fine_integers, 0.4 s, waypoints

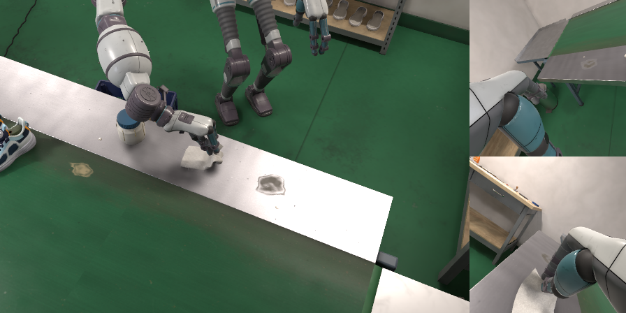R 851 -492 858, 29 34 -90, 58 69 44, 0, tips 19 47 154, 26 64 155, 9 56 78. L 674 -118 1053, 0 0 -100, -100 0 0, 119, tips 22 14 152, 30 -130 154, 6 -130 154. Camera 1679 -796 1997, -55 25 -80, 37 93 4
85121,-49154,85772,9952,27376,6363,0,1906,4726,15411,2562,6395,15490,897,5567,7822,67383,-11773,105260,22217,-22202,-7,11900,2153,1353,15194,2991,-12969,15356,582,-13017,15446

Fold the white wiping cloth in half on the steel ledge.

83242,-52048,84319,10222,27914,4995,57,2307,6280,14910,2766,4962,14995,897,5569,7813,67357,-11795,105284,22217,-22210,-2,11900,2154,1353,15194,2991,-12969,15356,582,-13017,15446
